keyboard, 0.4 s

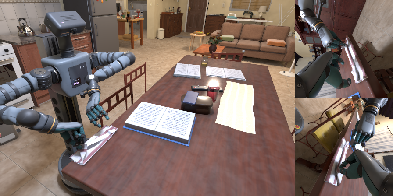R -269 524 504, 41 88 -23, 53 -2 85, 0, tips 13 41 125, 21 51 126, 6 45 62, -10 42 56, -22 42 51. L -205 504 640, 61 74 -29, 34 9 94, 35, tips 15 -12 124, 15 -81 125, 6 -44 75, -10 -40 66, -21 -39 59. Camera 568, 1 50 86, 100 -1 0

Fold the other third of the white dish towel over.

R> a11 f8 k8 l12
